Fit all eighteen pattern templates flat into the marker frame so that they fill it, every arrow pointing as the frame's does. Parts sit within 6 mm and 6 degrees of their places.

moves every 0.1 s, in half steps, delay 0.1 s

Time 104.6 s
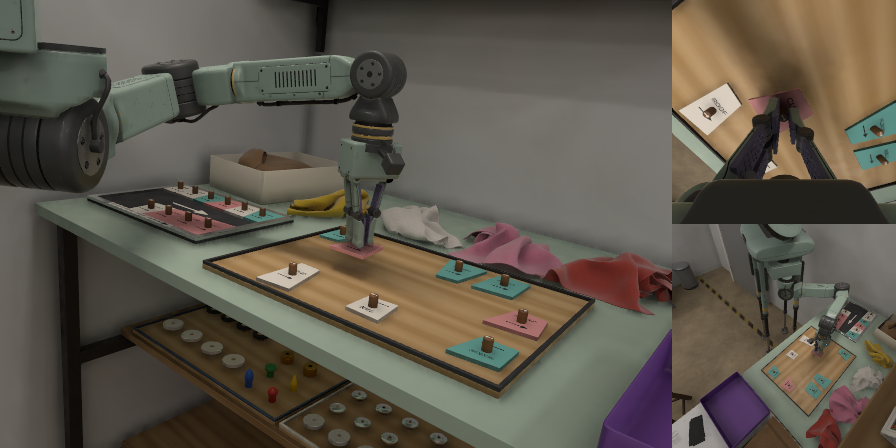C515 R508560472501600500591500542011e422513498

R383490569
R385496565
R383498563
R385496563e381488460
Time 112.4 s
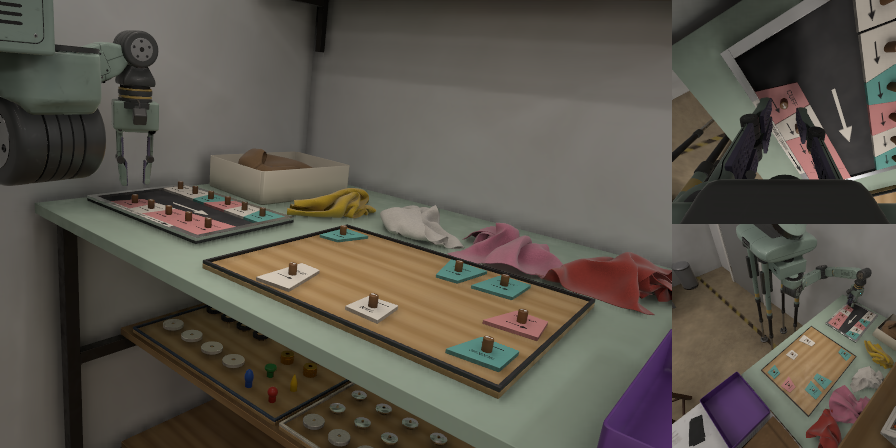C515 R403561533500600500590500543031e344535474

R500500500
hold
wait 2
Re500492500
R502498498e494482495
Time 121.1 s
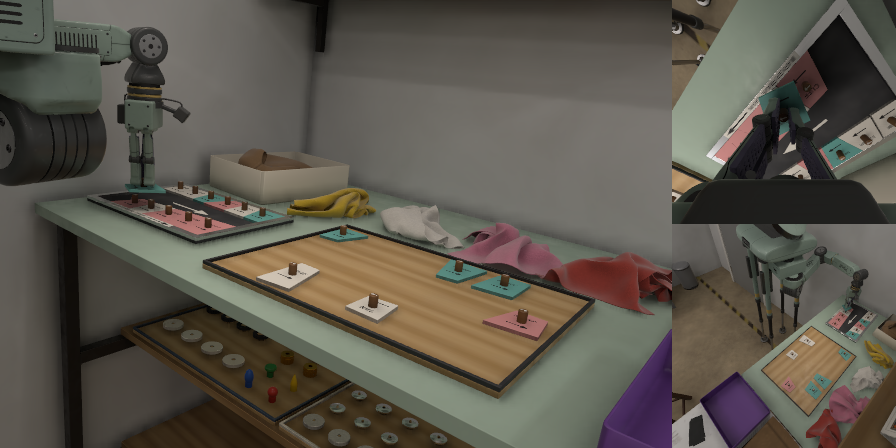C515 R404559530500600499483501599011e341503465

R434524560502464502500
R452530541502474500500
R474528523502484500500
R489524511
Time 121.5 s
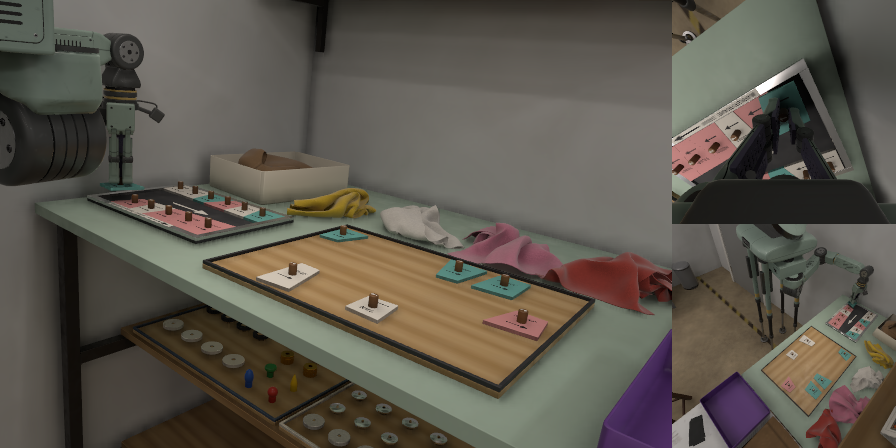C515 R391564541500600499459501591011e340506466

R498518504502498502497
R502512500500500500497
R502504500500500500497
R502504500500500500497
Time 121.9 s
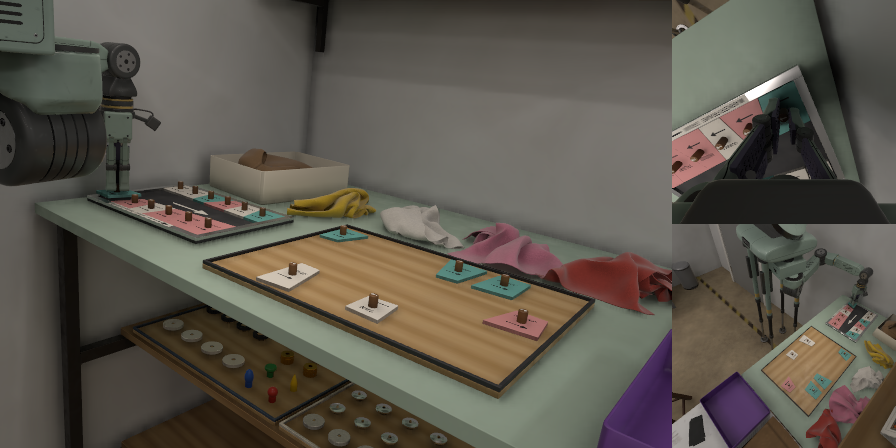C515 R390567541500600500458500591011e340507466

R502504500500500500497
R502502500500500500497
R500500500500500500497
R500500500500500500497
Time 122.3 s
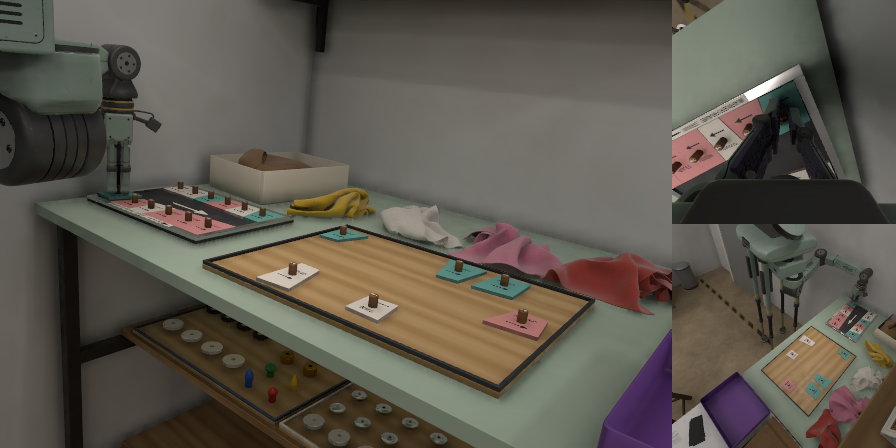C515 R391568541500600500458500591011e340507466

R500500500500500500497
R500500500500500500497
R500500500500500500497
R500500500500498500497
R502500500500496500497
R504502500500496500500
R504506500500498500497
R502508500
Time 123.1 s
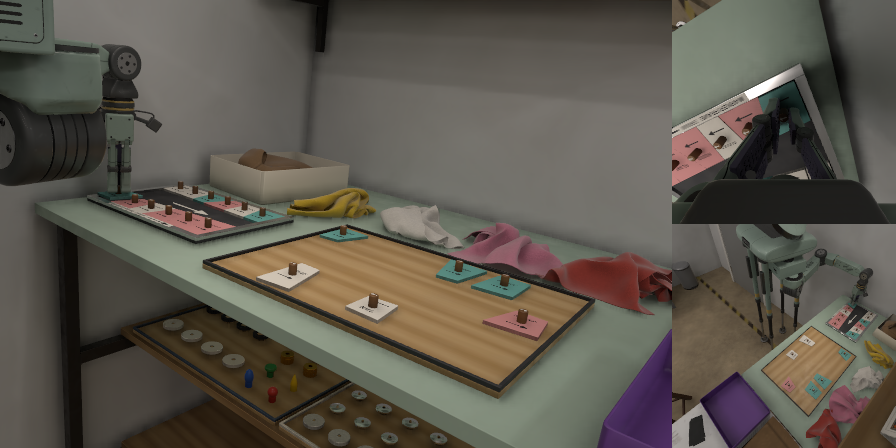C515 R391568541500600500456500590011e340507467

R500506500
R498504498
R496504496
R496504496500500500497
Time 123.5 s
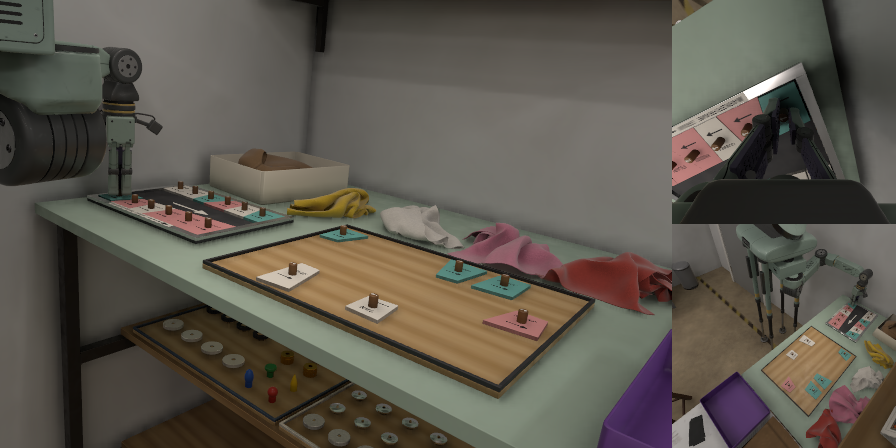C515 R391569541500600500455500590011e340507466

hold
R498500498500500500497
R498500498500500500497
R498500498500500502521
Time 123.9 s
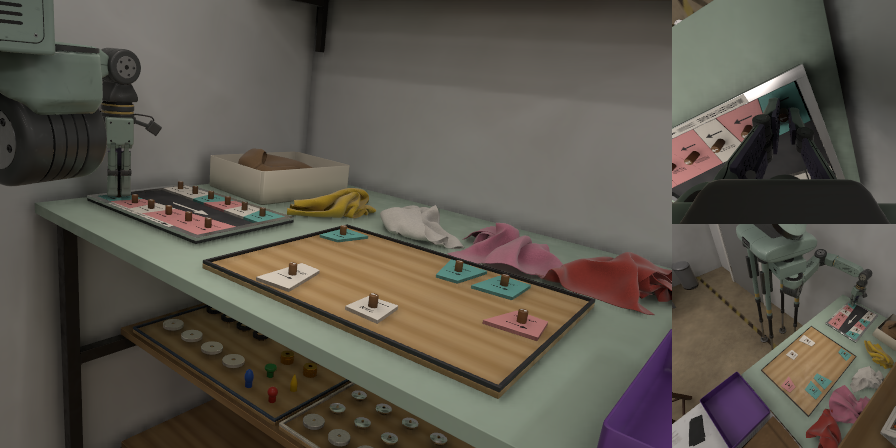C515 R391570541500600501455500590011e340508466

hold
hold
hold
hold
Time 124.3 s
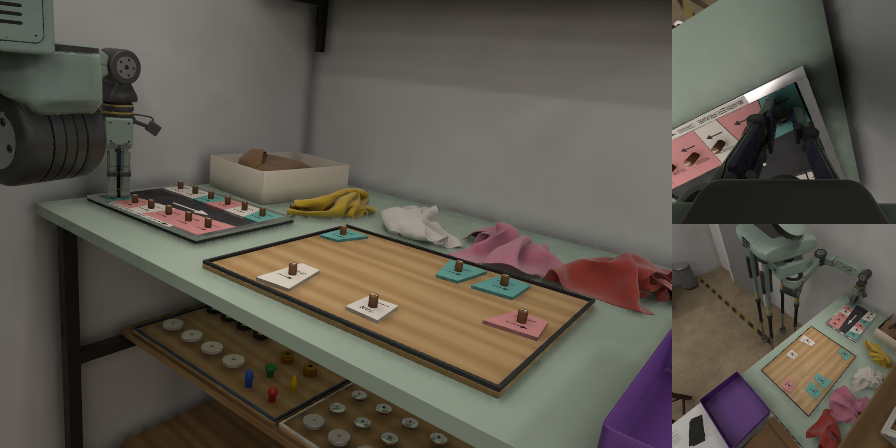C515 R391570541499600500455499589029e340507466

hold
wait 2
R500494500
R502486500
R509472493500504500500
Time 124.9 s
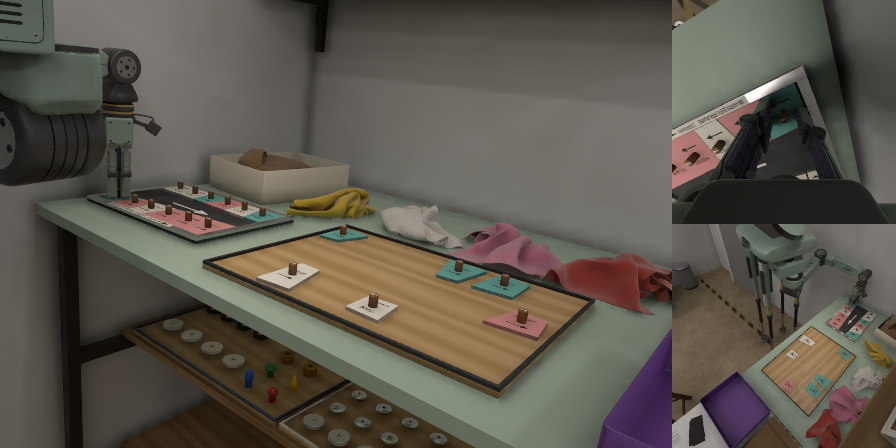C515 R391569541499600500455499590032e340507466

R520462484500508500500
R535458469500514500500
R553466453498518500500
R573480433498526500500
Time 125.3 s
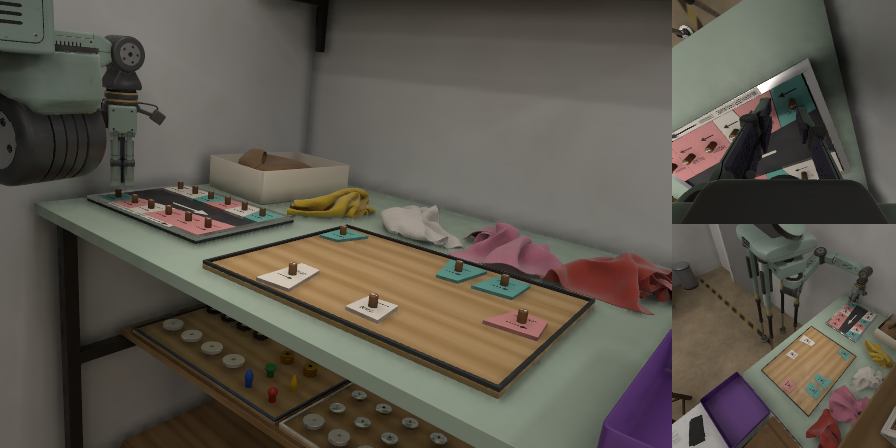C515 R396561536499600500462499593032e341503465

R589494416500532500500
R599500409500536498500
R601502410498536498500
R601502410498536500500
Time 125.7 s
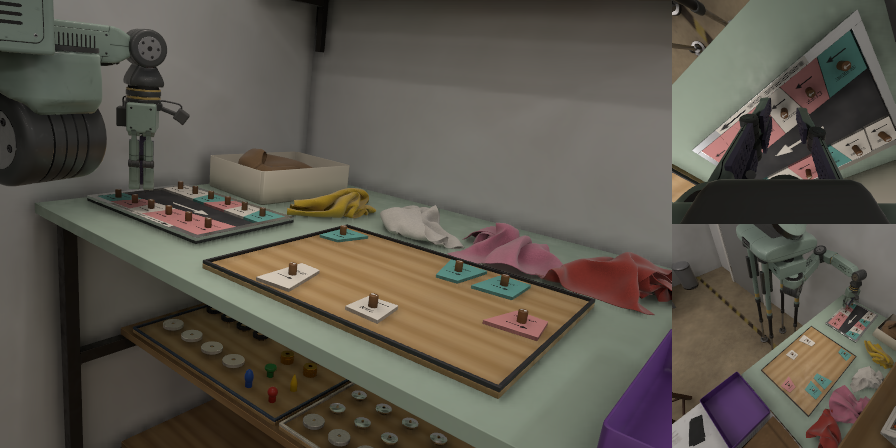C515 R417560517500600501487499599032e342501466

R604498408498538500500
R603496410498538498500
R605498412498536498500
R609502410498538500500
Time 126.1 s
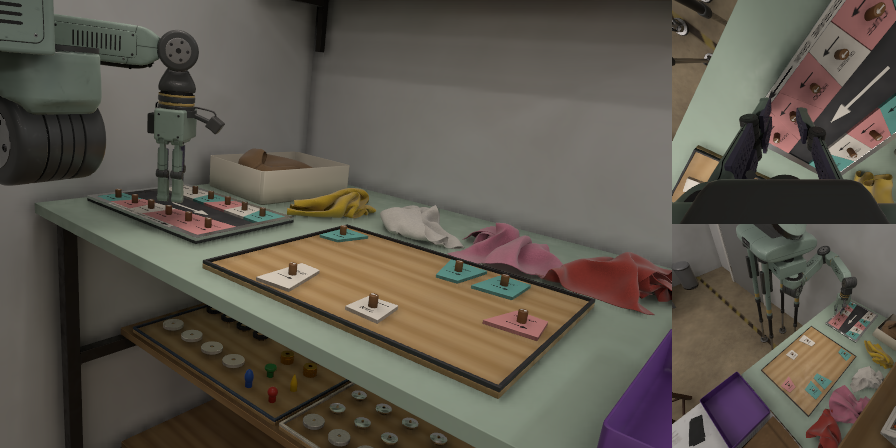C515 R435560501500600501510499599032e351498476

R607504410498538500500
R605502410498538498500e595510580
R603500410498536498500e608518581
R605498412498536498500
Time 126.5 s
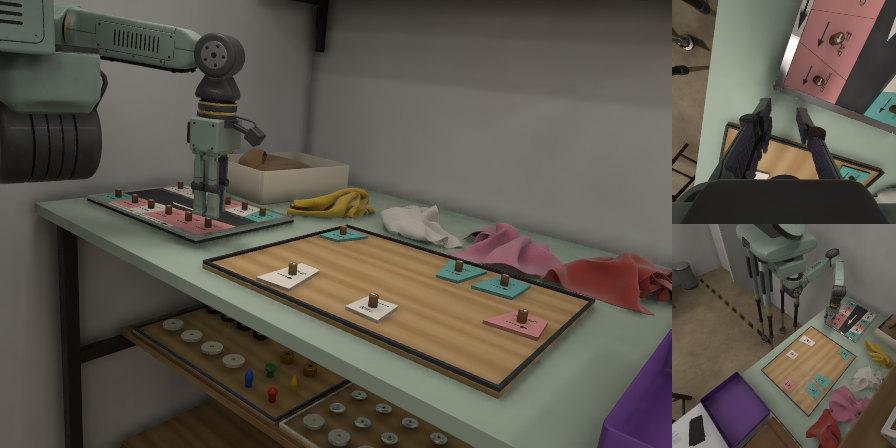C515 R460560480499600501539500592032e371497492

R607496412498538500500
R609498414498538498500e652496547
R607502414498536498500e656524544
R607502410498536498500e664522528
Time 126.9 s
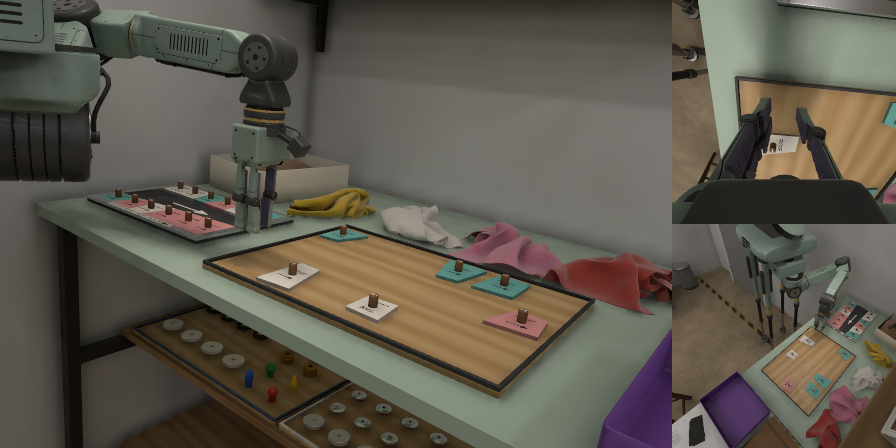C515 R479560464499600500560500580032e402497503

R606500408500536498500e660504506
R605498410500536498500
R605502410498536498500
R601508418498534498500
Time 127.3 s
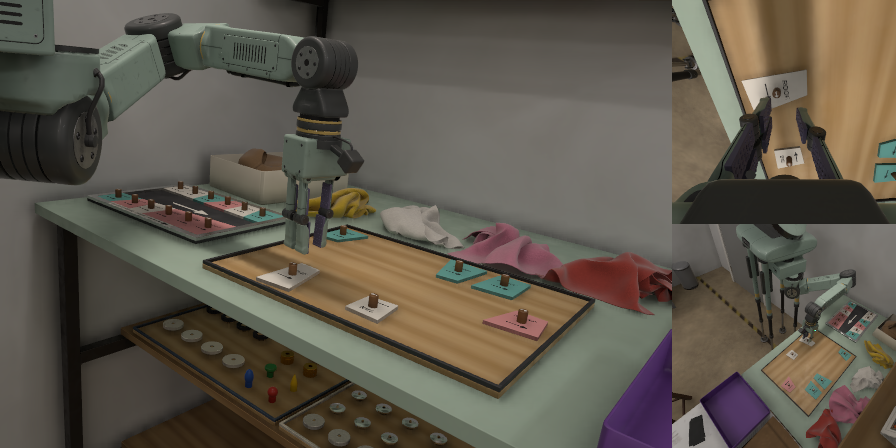C515 R504560443499600500580501560032e435497501

R588514424500530498500
R570518439500524498500
R551520455500518498500
R531514475498510498500
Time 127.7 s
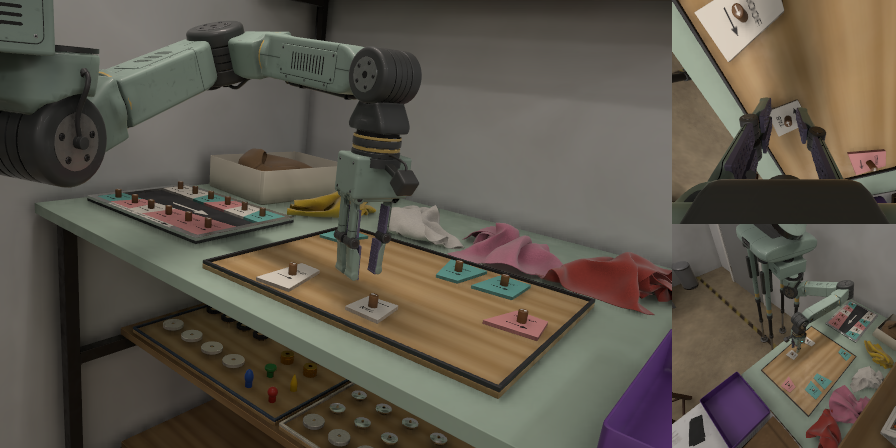C515 R518563431499600500589501545032e456499494

R515508487498504498500
hold
hold
hold
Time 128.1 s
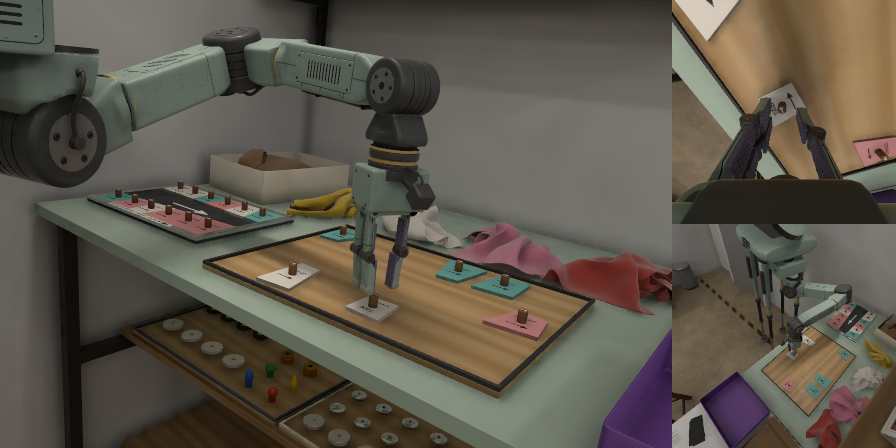C515 R520564428500600500591500542032e458500493

hold
R498508498
R496518496
R496524498
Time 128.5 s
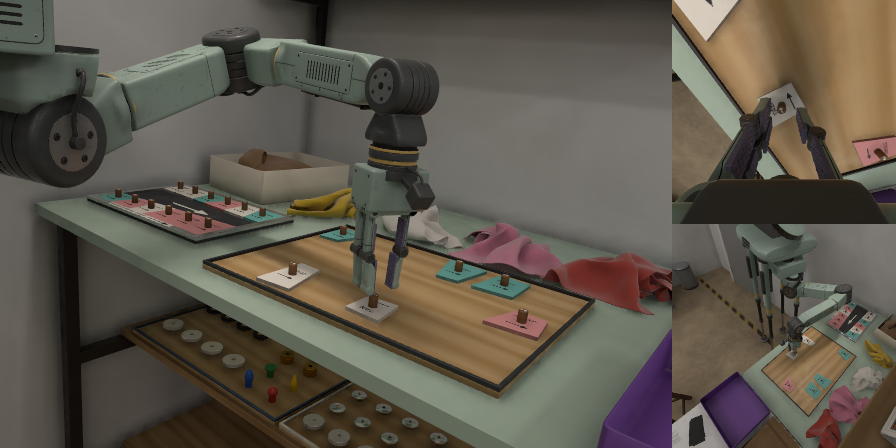C515 R520565428500600500590500543032e458500493

R496522500500500500476
R498516500
R500510500
hold
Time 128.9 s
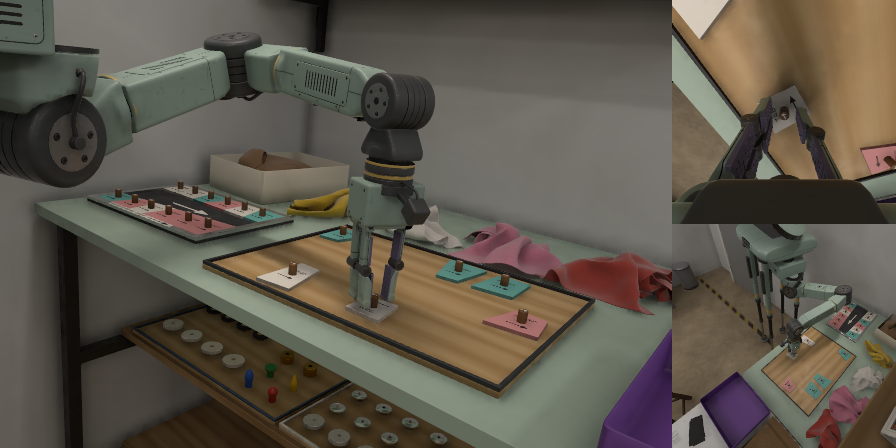C515 R520569428500600500591500543025e458502494

hold
hold
hold
R500500500500500500496
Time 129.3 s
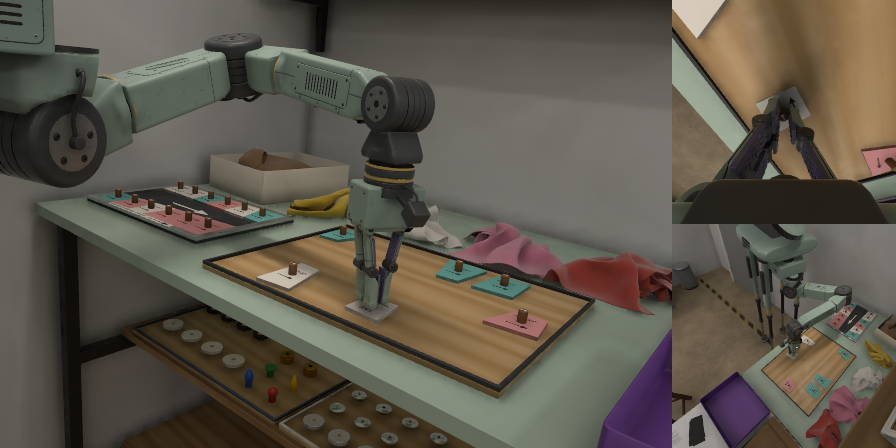C515 R520570428500600500591500543011e458502494

hold
hold
R500494500
R498486500500498500500
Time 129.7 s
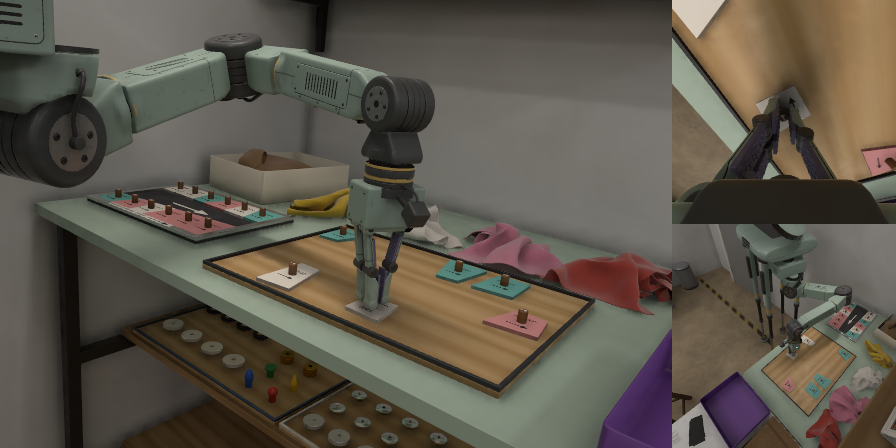C515 R520569428500600500591500542011e458502494

R493474507500492500500
R488468519500482500500
R478462536500466500500
R467462549500448500500e440476520
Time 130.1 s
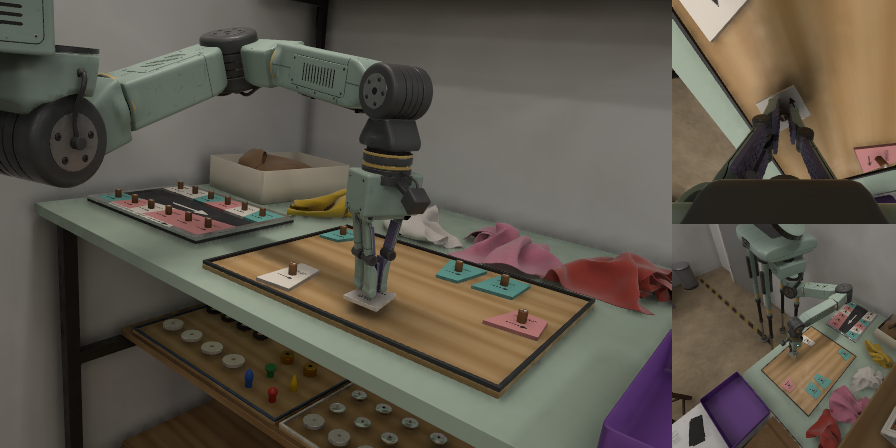C515 R518564430500600500586500550011e453498495

R451472565500430500500e424506535
R440486578500418502500e408510537
R435496590500408502500e391494529
R430500598502402502500
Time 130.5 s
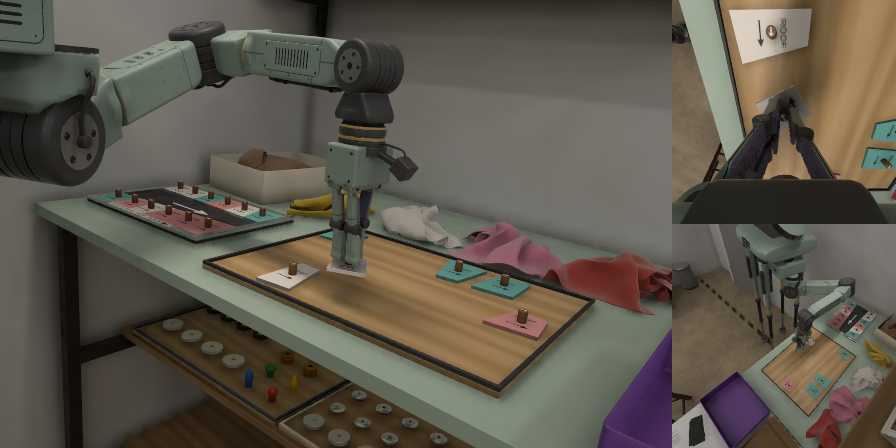C515 R508559444500600499550500587011e434498502

R430500601500402502500e376490514
R432500600500404502500e386516513
R432500596500404502500e389518505
R430502596502404502500e390500491
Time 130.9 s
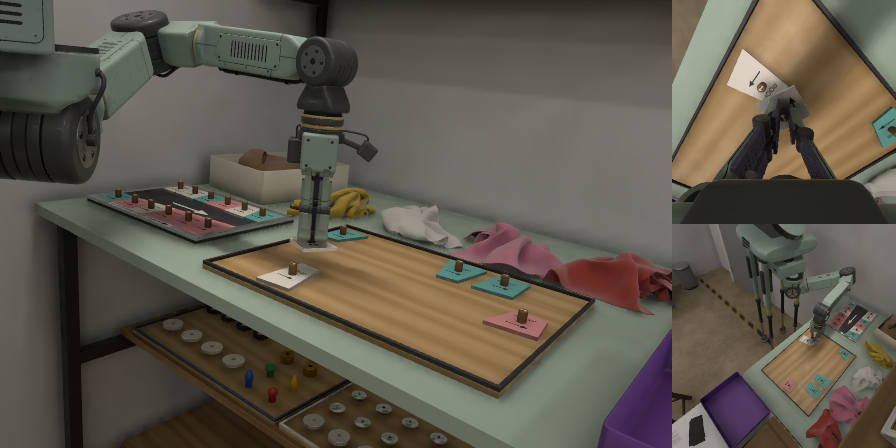C515 R493559465500600499483501598011e409499504

R428500597502402502500
R430498596502402500500
R434496594502402500500e410490471
R437494592502404502500e424516480
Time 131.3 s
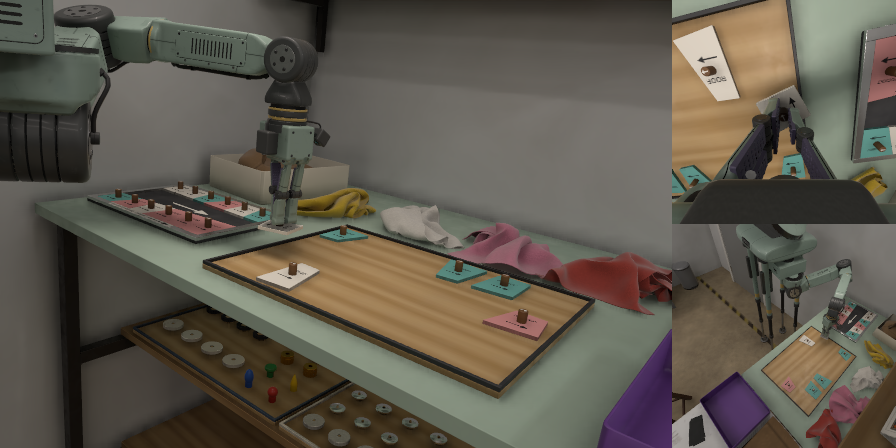C515 R478559485500600500423501563011e387496499

R437496592500404502500e434514479
R439500592500404500500e440500474
R443508585502412500500e452490473
R446516579502420502500
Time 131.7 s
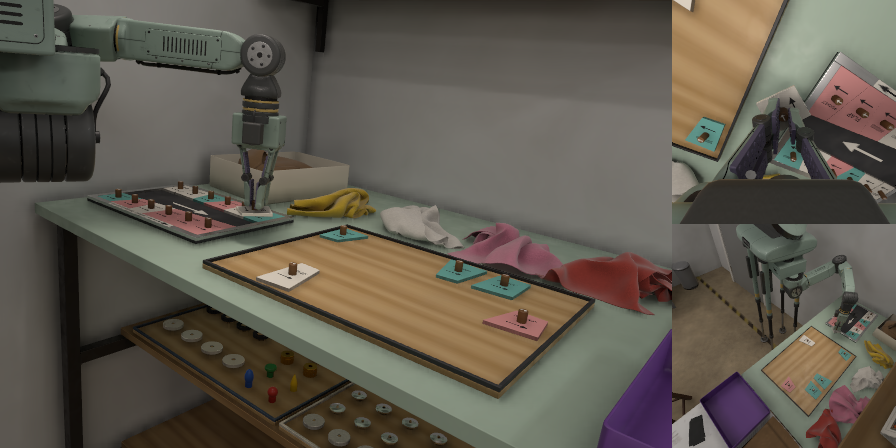C515 R466559504500600499400500500011e374498494

R455522566500436502500
R471526547502456500500
R483528528502474500500
R491524513502488500500
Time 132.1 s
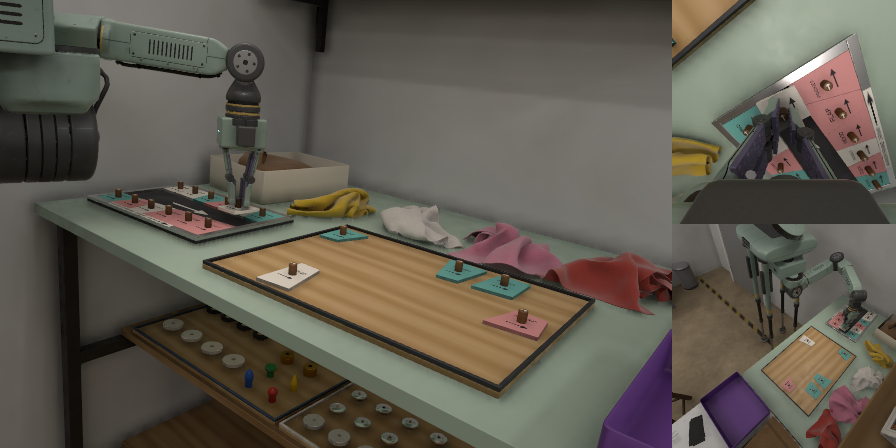C515 R457564516500600500409500458011e370498492

R496516504
R498510502500500500500
R500506500
R502506502
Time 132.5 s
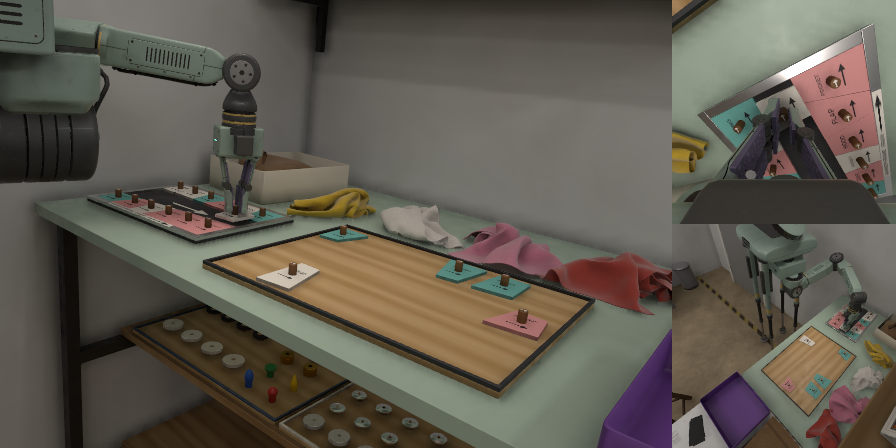C515 R456567517500600500410500457011e370499492

R502504500
hold
hold
hold
